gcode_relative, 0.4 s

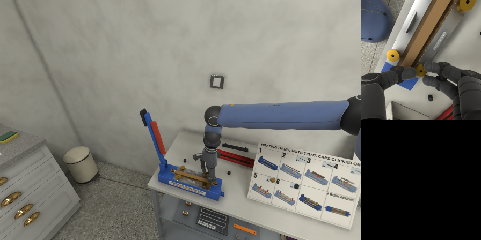R 688 -46 85, 0 -1 -100, 96 29 0, 12, tips 0 -19 159, 15 15 160, -15 14 160. Camera 146 10 763, 83 14 -54, 16 -99 0

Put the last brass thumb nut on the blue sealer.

G91 G1 X0.0 Y0.0 Z0.0 A0.0 B0.1 C4.1 S11.0
M100 (thumb) 0.0 -7.7 3.3
M100 (index) 0.0 6.2 2.6
M100 (middle) 0.0 6.7 2.8
